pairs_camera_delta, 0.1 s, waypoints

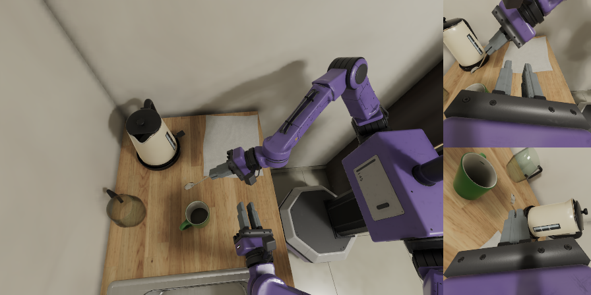R -24 85 684, -86 35 37, -51 -66 -55, 2. L 70 176 619, -16 -73 66, 93 12 36, 22. Camera 1724, 0 -46 -89

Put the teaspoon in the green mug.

R: position x=-42 y=-9 z=+22 rotation rx=-28.1 ry=+0.1 rz=+6.6 grip=-2 | L: position x=+61 y=+28 z=-40 rotation rx=-13.6 ry=+14.3 rz=-12.1
